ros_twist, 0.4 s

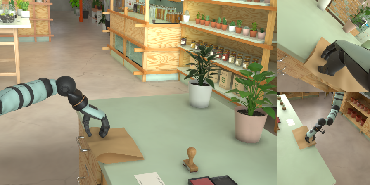R 453 262 915, 1 0 -100, 100 3 1, 29, tips 15 25 124, 22 69 125, 5 69 125, -13 70 122, -33 70 110. Base. Camera 236 -981 1482, 29 91 -30, 96 -29 4

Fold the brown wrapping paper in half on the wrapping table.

twist: {linear: {x: 0.132, y: 0.029, z: -0.001}, angular: {x: -0.01, y: 0.00, z: 0.13}}
gripper: {position: 0.030}
thumb: {thumb_x: 0.000, thumb_y: 0.000, thumb_z: 0.000}
index: {index_x: 0.000, index_y: 0.000, index_z: 0.000}
middle: {middle_x: 0.000, middle_y: -0.003, middle_z: -0.002}
ring: {ring_x: 0.000, ring_y: 0.000, ring_z: 0.000}
little: {little_x: 0.000, little_y: 0.000, little_z: 0.000}
cmd_vel: {linear: {x: 0.000, y: 0.000}, angular: {z: 0.000}}
